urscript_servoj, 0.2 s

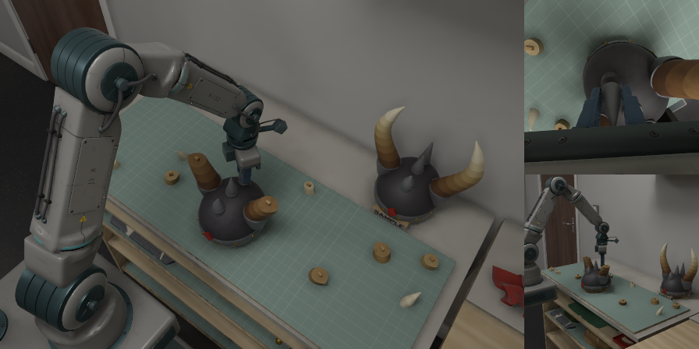R joints -10 28 -15 112 10 41 22, 524 -25 162, -1 -1 -100, -55 -83 1, 25. Torso joints 558. Base. Camera 9 -441 1042, 49 34 -80, 59 -80 2
servoj([-0.1669, 0.4974, -0.2671, 1.9512, 0.1749, 0.7224, 0.3809])
rq_move(197)
set_torso([0.558])
set_base([0.000, 0.000, 0.0000])

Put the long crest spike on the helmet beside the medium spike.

servoj([-0.1632, 0.5069, -0.2636, 1.9555, 0.1789, 0.7087, 0.3769])
rq_move(224)
set_base([0.000, 0.000, -0.0004])
